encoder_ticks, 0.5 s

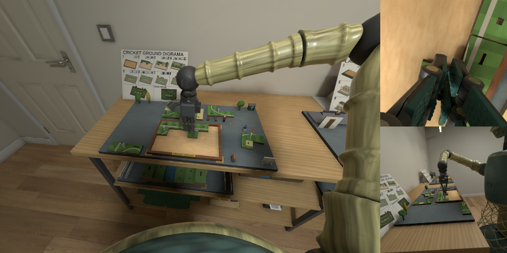R joints 124 34 60 117 -68 -71 -4, 624 -66 62, 0 -1 -100, 97 -24 0, 6. Torso joints 505. Base. Head -7 42. Camera 133 -11 510, 74 -9 -67, -12 -99 0
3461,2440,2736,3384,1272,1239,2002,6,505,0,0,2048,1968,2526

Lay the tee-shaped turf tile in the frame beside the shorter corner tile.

3461,2439,2736,3383,1273,1240,2003,16,505,0,0,2048,1969,2526
